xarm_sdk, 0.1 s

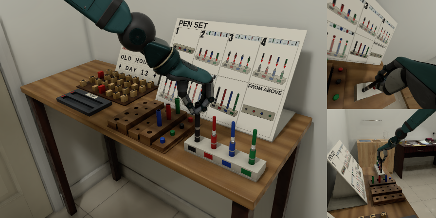R 654 -203 927, 6 0 -100, 93 -37 5, 0, tips 13 39 123, 25 57 126, 6 47 122. Camera 323 -692 1257, 39 78 -48, 88 -48 -7
arm.set_servo_cartesian([654.4, -202.8, 926.9, 177.1, -1.3, 68.1])
arm.set_gripper_position(0)
arm.move_thumb(12.6, 38.8, 123.2)
arm.move_index(25.0, 56.7, 125.6)
arm.move_middle(5.6, 47.2, 121.7)

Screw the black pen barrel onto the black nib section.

arm.set_servo_cartesian([654.9, -199.5, 926.7, 176.6, -0.3, 70.2])
arm.move_thumb(13.3, 48.0, 120.1)
arm.move_index(22.1, 46.7, 121.7)
arm.move_middle(5.5, 46.5, 121.4)
